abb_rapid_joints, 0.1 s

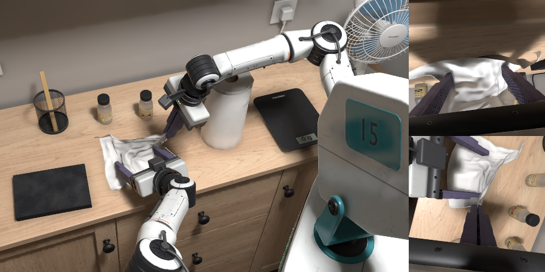R joints 118 55 -115 105 -88 75 -7, 519 -289 946, 28 -3 -96, 79 -56 25, 2. L joints 93 -13 -122 74 -155 40 -77, 583 -233 859, 70 -51 -50, 58 81 0, 100. Torso joints 306. Camera 176 516 1962, 19 -62 -76, -92 -39 9
T_ROB_R: MoveAbsJ [118.3,54.7,-114.7,104.9,-88.1,75.1,-7.4], vmax, fine, tool0;
T_ROB_R: g_MoveTo 1.7;
T_ROB_L: MoveAbsJ [93.4,-13.2,-122.4,73.9,-154.8,40.0,-76.5], vmax, fine, tool0;
T_ROB_L: g_MoveTo 100.3;
Set_torso [305.8];

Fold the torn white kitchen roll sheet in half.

T_ROB_R: MoveAbsJ [118.7,54.9,-114.6,105.6,-88.2,75.3,-6.6], vmax, fine, tool0;
T_ROB_R: g_MoveTo 0.0;
T_ROB_L: MoveAbsJ [93.3,-13.4,-122.5,73.7,-154.5,40.0,-76.7], vmax, fine, tool0;
